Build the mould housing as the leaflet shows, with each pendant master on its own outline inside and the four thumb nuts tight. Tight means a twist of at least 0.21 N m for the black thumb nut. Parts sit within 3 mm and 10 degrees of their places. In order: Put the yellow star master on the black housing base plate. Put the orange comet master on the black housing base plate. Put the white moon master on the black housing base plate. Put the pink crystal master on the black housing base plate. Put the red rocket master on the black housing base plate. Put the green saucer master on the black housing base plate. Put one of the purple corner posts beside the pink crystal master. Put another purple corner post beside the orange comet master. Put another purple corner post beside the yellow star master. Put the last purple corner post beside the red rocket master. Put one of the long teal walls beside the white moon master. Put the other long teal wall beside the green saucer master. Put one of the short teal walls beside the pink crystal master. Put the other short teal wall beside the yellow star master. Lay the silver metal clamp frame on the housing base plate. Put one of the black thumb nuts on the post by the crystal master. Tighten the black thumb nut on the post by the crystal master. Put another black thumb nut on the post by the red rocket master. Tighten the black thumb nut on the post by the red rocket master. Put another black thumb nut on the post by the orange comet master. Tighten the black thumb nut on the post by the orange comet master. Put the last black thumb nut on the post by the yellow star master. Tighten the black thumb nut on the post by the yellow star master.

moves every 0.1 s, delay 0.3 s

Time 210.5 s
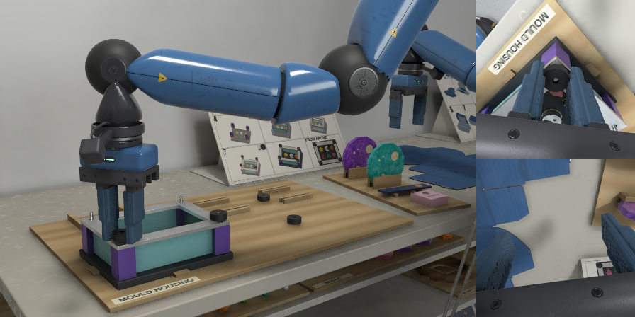C513 R610554601501600500423500436094e651520537 L461568427500600500409500541026e540513439

hold
hold
L500500500500500500500
hold
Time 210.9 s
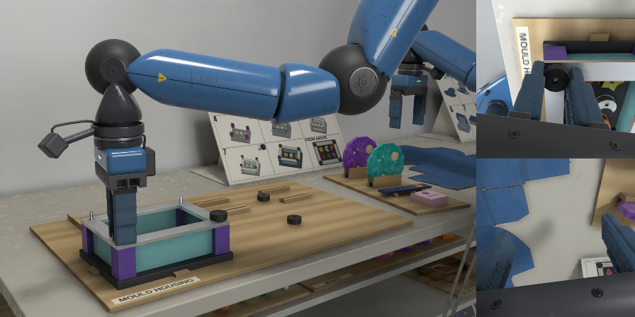C513 R610554601501600500423500436094e651520537 L461568427500600500459500591026e540513439

L500499500500496500500
L500499500500475500500
L500499500500453500500
L500500500500444500500
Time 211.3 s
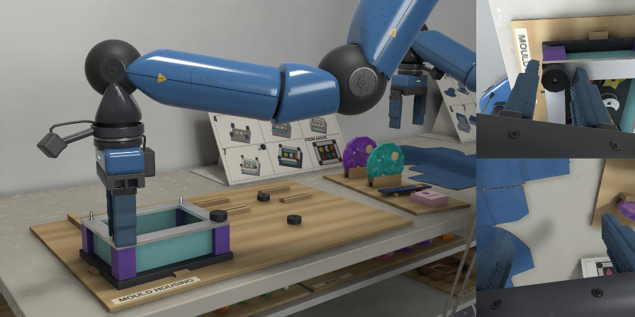C513 R610554601501600500423500436094e651520537 L461568427500600500460500592036e540513439

L500500499500442500500
L500499499500442500500
L500499500500442500500
L501500500500442500500
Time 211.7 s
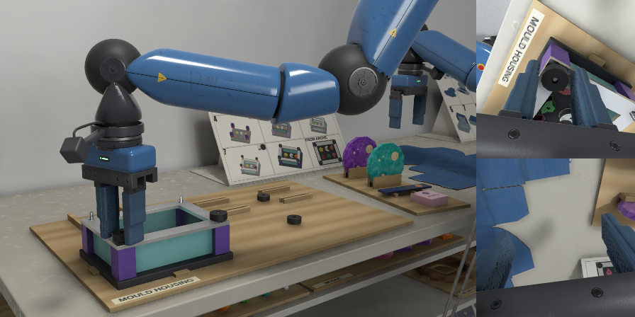C513 R610554601501600500423500436094e651520537 L461568427500600500411500545036e540513439

L501500500500442500500
L500499500500442500500
L500499500500442500500
L500500500500442500500
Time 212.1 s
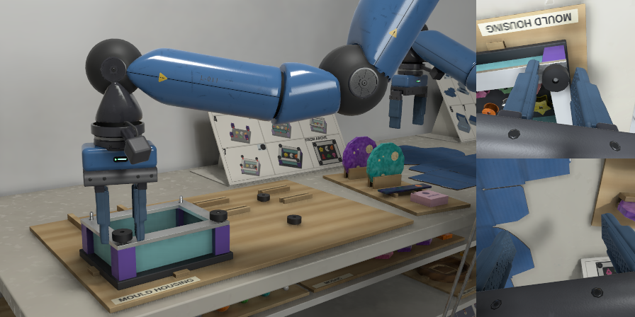C513 R610554601501600500423500436094e651520537 L461568426500600500409500459036e540513439

L500500500500442500500
L500500500500442500500
L500500500501442500500
L500499500501442500500
